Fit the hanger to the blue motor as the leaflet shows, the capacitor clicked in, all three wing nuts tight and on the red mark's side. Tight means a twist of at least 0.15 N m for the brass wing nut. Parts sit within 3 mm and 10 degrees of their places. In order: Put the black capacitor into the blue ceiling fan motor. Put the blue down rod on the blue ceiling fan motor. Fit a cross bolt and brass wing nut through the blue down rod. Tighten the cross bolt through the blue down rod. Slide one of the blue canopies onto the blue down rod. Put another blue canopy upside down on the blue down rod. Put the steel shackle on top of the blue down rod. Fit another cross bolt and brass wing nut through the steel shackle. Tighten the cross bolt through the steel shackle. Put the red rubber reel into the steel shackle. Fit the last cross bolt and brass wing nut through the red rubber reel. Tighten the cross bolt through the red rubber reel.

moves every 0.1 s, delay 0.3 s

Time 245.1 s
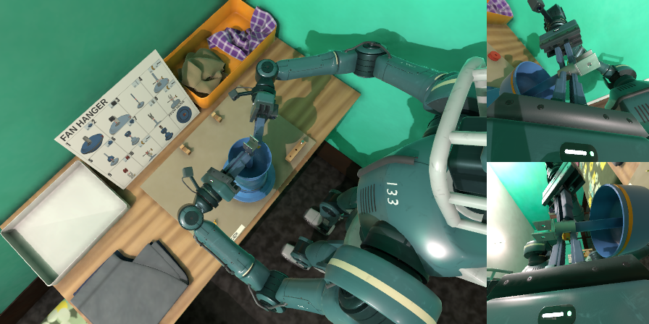C573 R507684319486509401487599511011e589676382 L500684312565499576558436450009e519706225

L501499501536499543500
L500499501537500543500
L500500501537500542500
L500500500536500542500
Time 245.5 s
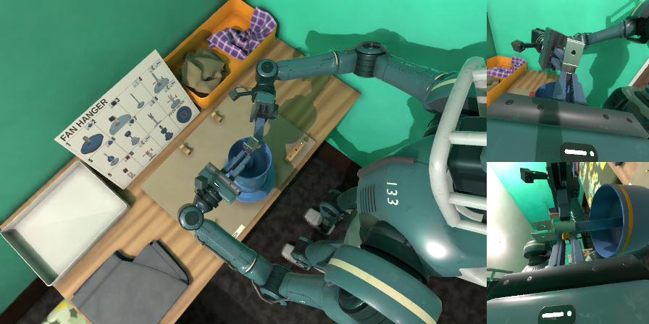C573 R507684319486509401487599511011e589676382 L500684312565500576576510436009e521708229

L501500500536500542500
L501500500536500542500
L501500501535500539500
L500500501522500526500
